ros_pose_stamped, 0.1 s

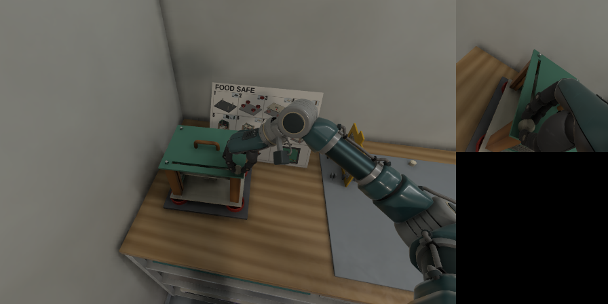R 499 -69 236, 0 8 -100, 34 94 8, 12, tips 16 31 124, 24 57 126, 6 60 126, -10 43 57, -22 41 52. Base. Head -5 48. Camera 133 -11 716, 66 -5 -75, -8 -100 0
pose: {position: {x: 0.4985, y: -0.0686, z: 0.2364}, orientation: {x: -0.175, y: -0.984, z: -0.041, w: 0.008}}
gripper: {position: 0.0124}
thumb: {thumb_x: 0.0157, thumb_y: 0.0311, thumb_z: 0.1243}
index: {index_x: 0.0235, index_y: 0.0573, index_z: 0.1258}
middle: {middle_x: 0.0058, middle_y: 0.0597, middle_z: 0.1257}
ring: {ring_x: -0.0105, ring_y: 0.0431, ring_z: 0.0567}
little: {little_x: -0.0223, little_y: 0.0413, little_z: 0.0517}
base: {forward: 0.0000, left: 0.0000, turn_left: 0.000}
head: {pan: -0.084, tilt: 0.840}

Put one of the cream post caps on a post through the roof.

pose: {position: {x: 0.4986, y: -0.0687, z: 0.2400}, orientation: {x: -0.175, y: -0.984, z: -0.042, w: 0.008}}
gripper: {position: 0.0004}
thumb: {thumb_x: 0.0160, thumb_y: 0.0386, thumb_z: 0.1222}
index: {index_x: 0.0229, index_y: 0.0550, index_z: 0.1252}
middle: {middle_x: 0.0062, middle_y: 0.0523, middle_z: 0.1226}
ring: {ring_x: -0.0105, ring_y: 0.0433, ring_z: 0.0567}
little: {little_x: -0.0219, little_y: 0.0412, little_z: 0.0518}
head: {pan: -0.086, tilt: 0.843}
